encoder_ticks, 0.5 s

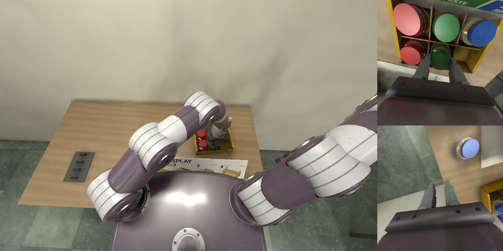R joints 57 29 32 119 -11 0 -37, 207 -413 160, 0 0 -100, 16 99 0, 24. L joints -46 61 19 74 0 26 -128, 377 -137 90, 0 0 -100, 11 -99 0, 45. Torso joints 846. Base. Camera 9 -2 906, 51 2 -86, 3 -100 0
2693,2374,2415,3405,1925,2044,1629,24,1526,2738,2266,2890,2044,2344,595,45,846,0,0,2048

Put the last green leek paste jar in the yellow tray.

2693,2374,2415,3405,1925,2044,1629,24,1526,2748,2266,2883,2043,2339,596,40,846,0,0,2048
